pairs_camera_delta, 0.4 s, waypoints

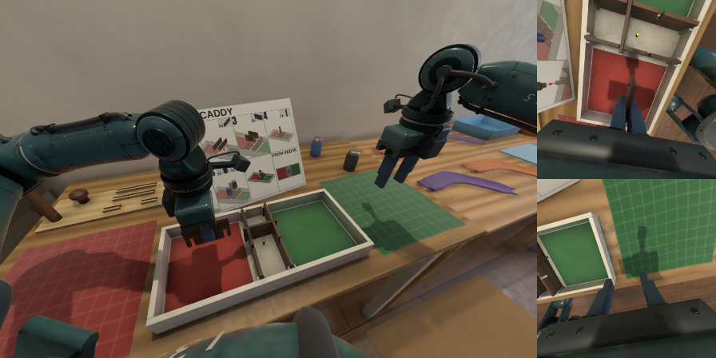R 271 0 397, 0 79 61, 95 -19 26, 45. L -118 105 351, 0 79 61, 33 57 -75, 5. Base. Camera 415, 0 -79 -61

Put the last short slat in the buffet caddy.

R: position x=+0 y=+0 z=+0 rotation rx=+0.0 ry=+0.0 rz=+0.1 | L: position x=+106 y=+2 z=+19 rotation rx=+0.1 ry=+0.2 rz=-0.3 grip=-5
